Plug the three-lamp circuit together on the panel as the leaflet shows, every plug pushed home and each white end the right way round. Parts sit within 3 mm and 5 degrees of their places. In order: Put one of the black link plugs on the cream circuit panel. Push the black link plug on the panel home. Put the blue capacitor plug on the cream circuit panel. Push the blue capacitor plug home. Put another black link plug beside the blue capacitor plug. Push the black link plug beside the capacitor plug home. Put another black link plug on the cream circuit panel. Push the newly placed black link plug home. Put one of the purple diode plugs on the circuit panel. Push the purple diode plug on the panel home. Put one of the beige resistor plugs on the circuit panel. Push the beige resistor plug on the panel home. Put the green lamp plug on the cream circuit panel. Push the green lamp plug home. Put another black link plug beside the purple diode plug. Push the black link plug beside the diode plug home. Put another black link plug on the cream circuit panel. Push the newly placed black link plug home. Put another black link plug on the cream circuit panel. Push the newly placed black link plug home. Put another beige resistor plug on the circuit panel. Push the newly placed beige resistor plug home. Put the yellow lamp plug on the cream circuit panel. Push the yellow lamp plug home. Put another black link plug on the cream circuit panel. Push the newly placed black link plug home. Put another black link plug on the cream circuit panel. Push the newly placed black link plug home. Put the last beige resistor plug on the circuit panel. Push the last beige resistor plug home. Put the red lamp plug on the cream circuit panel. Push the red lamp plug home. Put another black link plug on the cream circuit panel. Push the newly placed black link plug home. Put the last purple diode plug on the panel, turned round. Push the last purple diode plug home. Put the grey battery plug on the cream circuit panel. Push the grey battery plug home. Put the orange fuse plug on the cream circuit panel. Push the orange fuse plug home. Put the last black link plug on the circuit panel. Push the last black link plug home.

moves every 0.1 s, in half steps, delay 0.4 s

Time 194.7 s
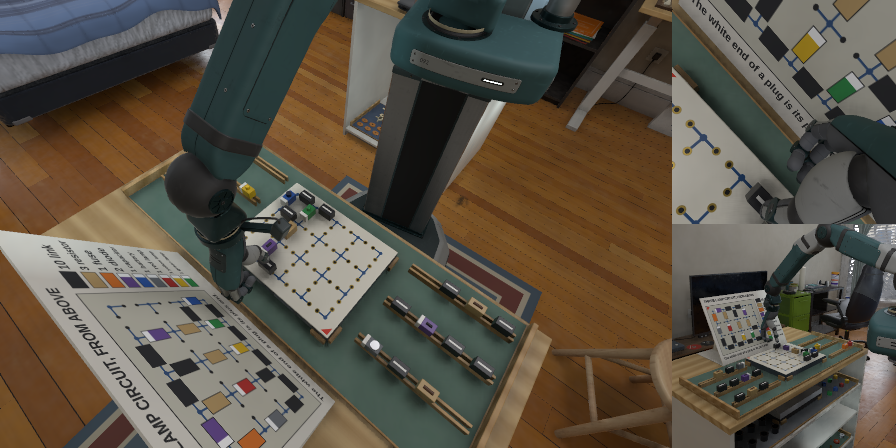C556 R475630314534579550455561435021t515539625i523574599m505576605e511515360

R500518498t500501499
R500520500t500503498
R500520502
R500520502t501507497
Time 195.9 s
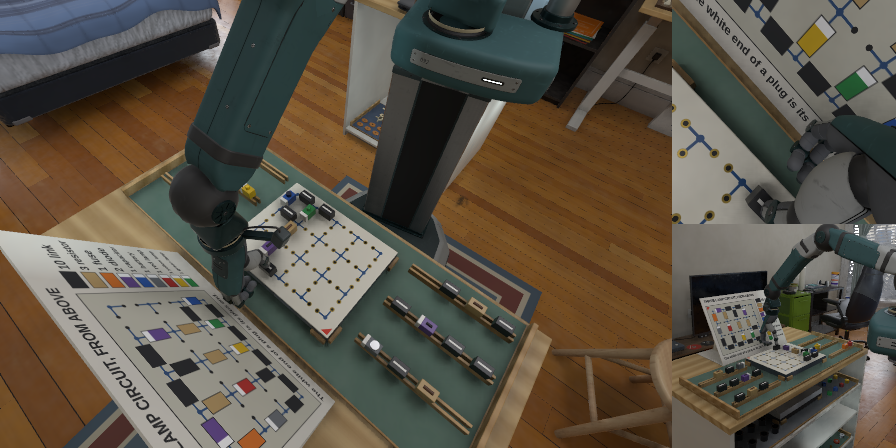C556 R475634314534579550455561435020t515540624i523574599m505576605e511519359

Rt501503499
Rt500499500
R500516498t499496500
R500508500t499497500
R500498502
R500488502t500498500
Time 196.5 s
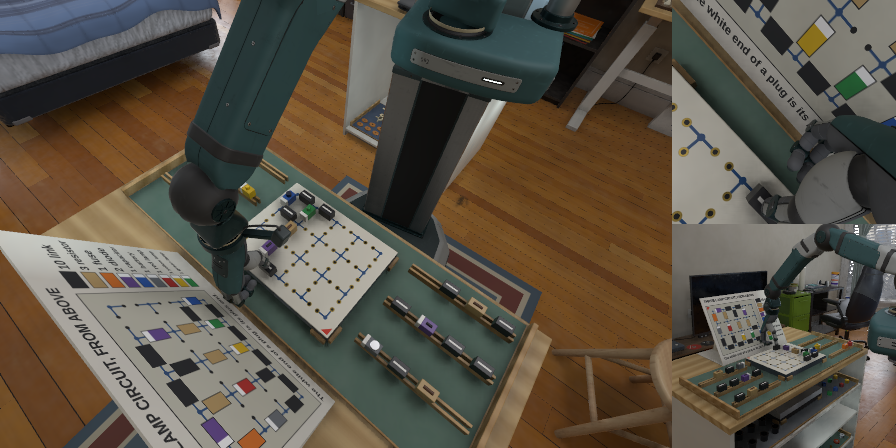C556 R474634314534579550455561435020t515539625i523574599m505576605e511519359

R500482500t498499500
R502480500t497500500
R502482500
R506488499
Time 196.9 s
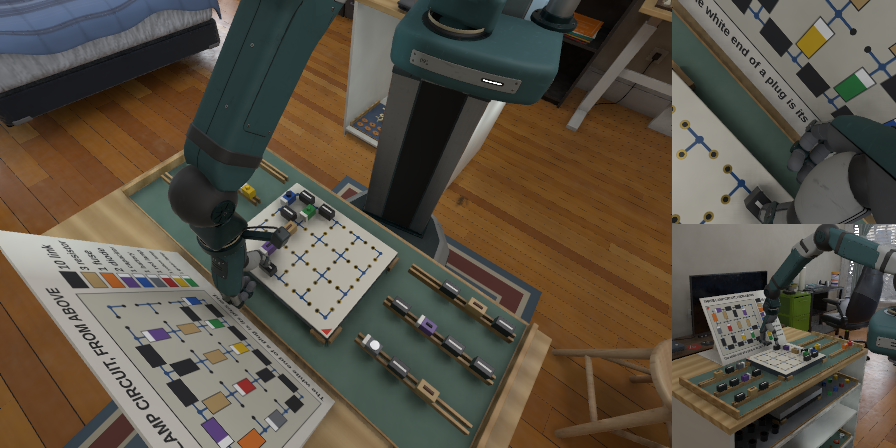C556 R474632314534580550455561435025t515535625i523574599m505576605e511517360

R512492499
R522498499
R529504502
R536508501
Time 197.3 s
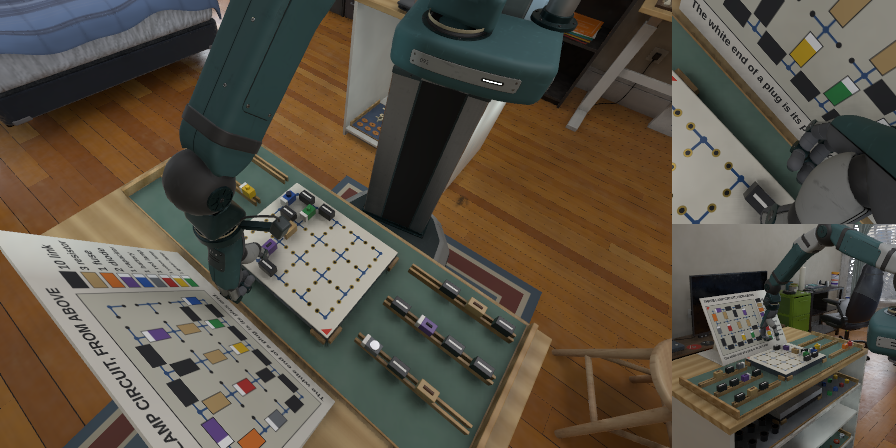C556 R475627314534580550455560434025t512535625i523574599m505576605e512513361

R546508500500498500500
R556508497
R562508498
R566508498
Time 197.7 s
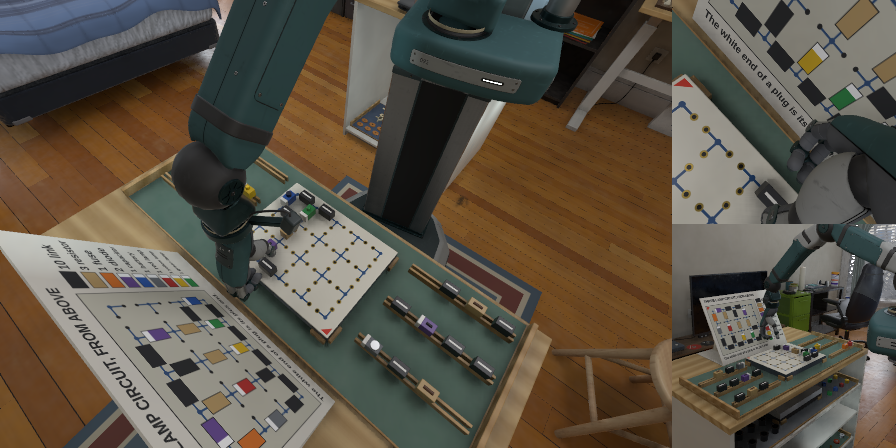C556 R480626314534580550455560434025t512535625i523574599m505576605e515509361

R570508497
R572506497
R574506497
R574506497
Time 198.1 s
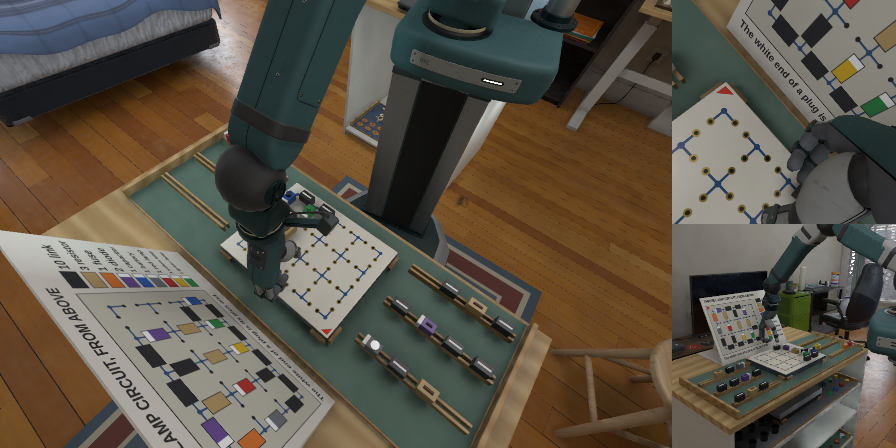C556 R495626314534580550455560434025t512535625i523574599m505576605e522504359

R574506499
R574508499
R574508497
R572508497
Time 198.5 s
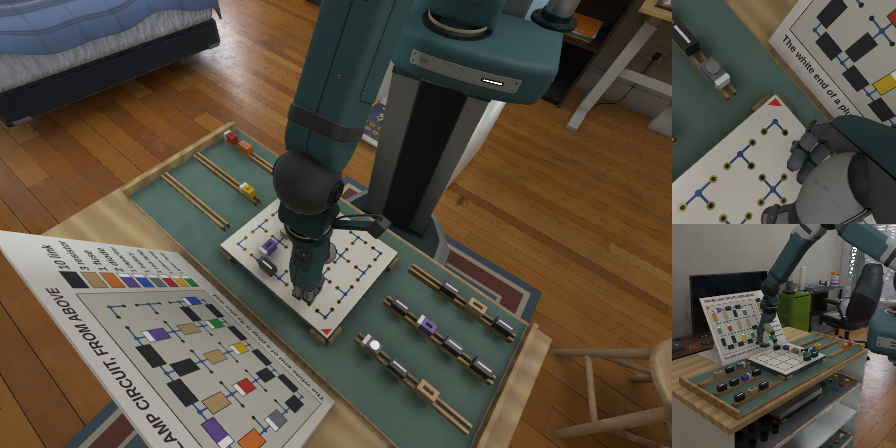C556 R509626313534580550455560434025t512535625i523574599m505576605e530499358

R574508499
R574508499
R575508501
R573510501
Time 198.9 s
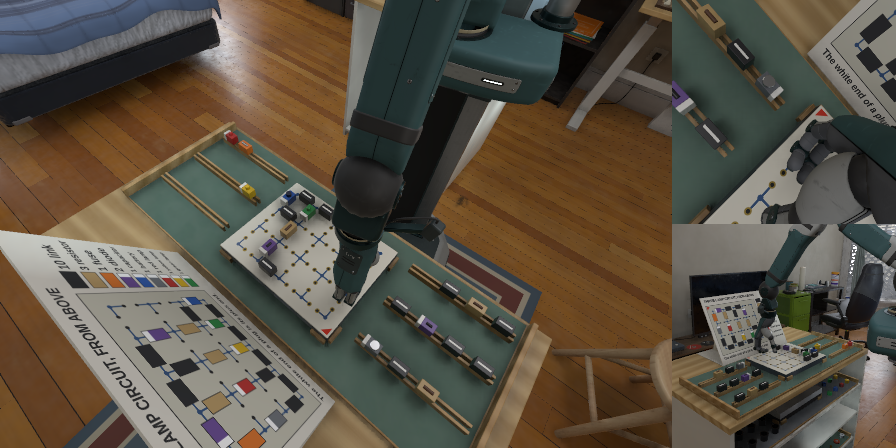C556 R525625313534580550455560434025t512535625i523574599m505576605e539496356

R570510499
R568510497
R564510498
R554508497
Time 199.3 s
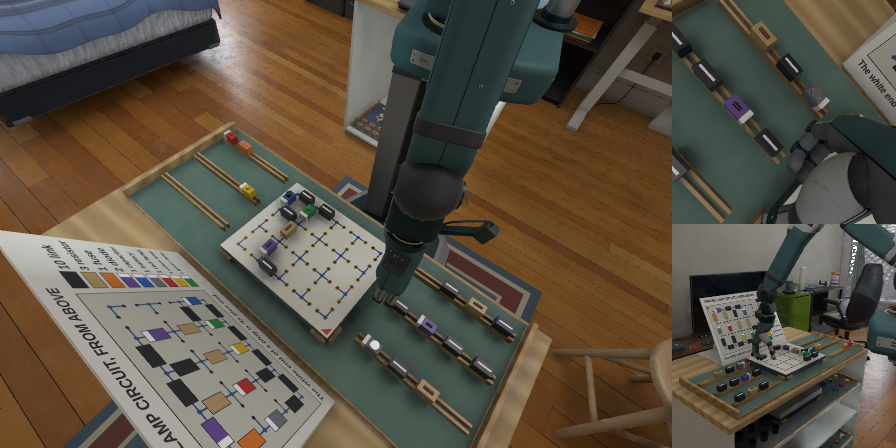C556 R542626313534580550455560434025t512535625i523574599m505576605e548494355

R544508498
R534510498
R526514499
R518522500
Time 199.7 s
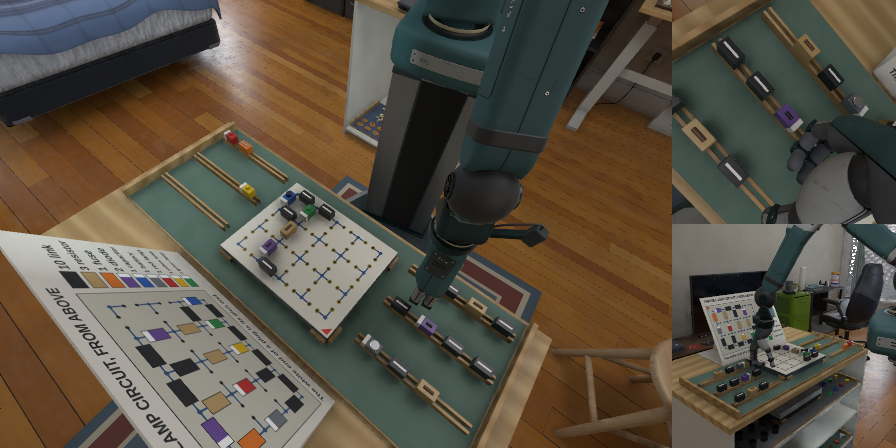C556 R557626312534580550455560434025t512535625i523574599m505576605e556493354

R510528499
R506532499
R502534500
R500532500
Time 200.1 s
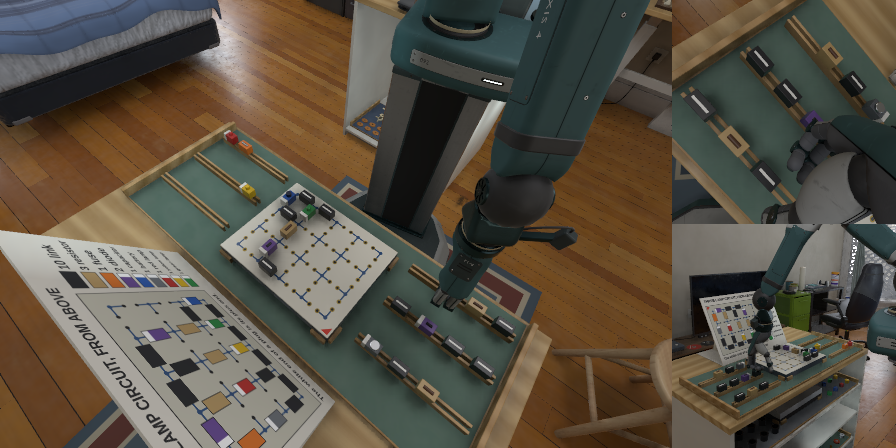C556 R564627312534580550455560434025t512535625i523574599m505576605e559494353

R498528500
R498520500
hold
R500510502
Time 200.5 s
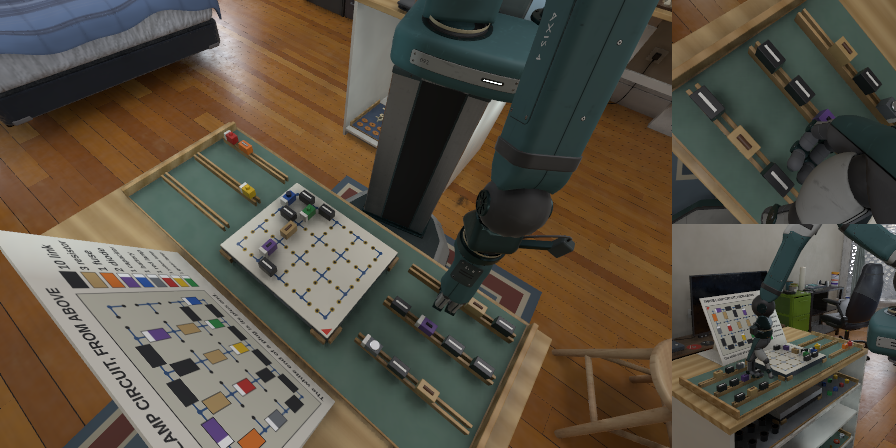C556 R565632312534580550455561434025t512535625i523574599m505576605e560498350

hold
hold
hold
hold
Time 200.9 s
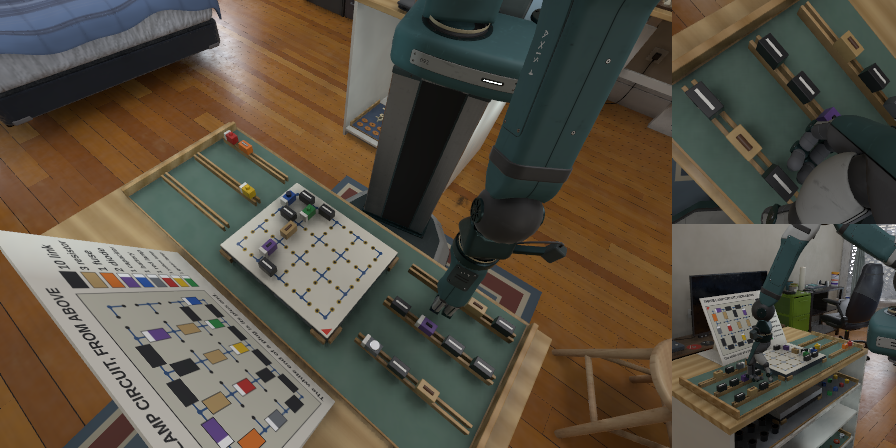C556 R565635312534580550455560434025t512535625i523574599m505576605e559499349

R498510500
R498516500
R500520500
R500522500
R500524500
R500522500
